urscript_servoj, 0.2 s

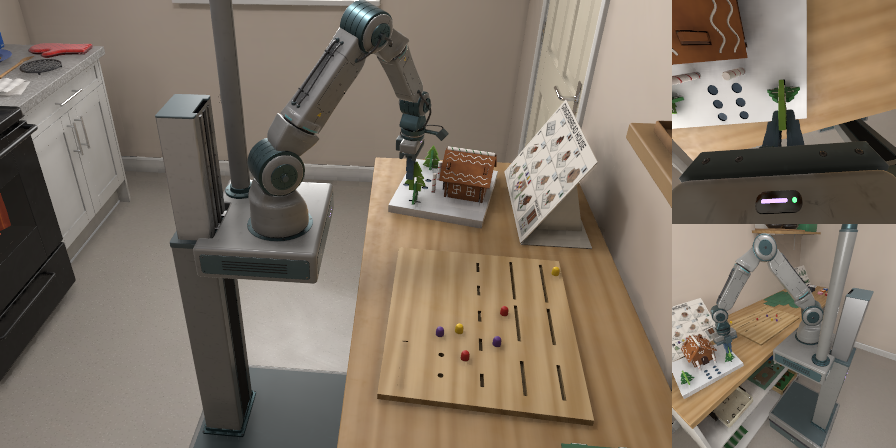R joints -30 34 20 112 -19 37 76, 385 337 115, 0 0 -100, -23 -97 0, 6. Torso joints 602. Base. Camera 359 -1272 984, -10 83 -55, 99 11 -1
servoj([-0.5308, 0.5914, 0.3446, 1.9625, -0.3246, 0.6421, 1.3196])
rq_move(240)
set_torso([0.602])
set_base([0.000, 0.000, 0.0000])

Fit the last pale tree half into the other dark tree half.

servoj([-0.5354, 0.5994, 0.3394, 1.9636, -0.3290, 0.6317, 1.3232])
rq_move(246)
set_base([0.000, 0.000, 0.0001])
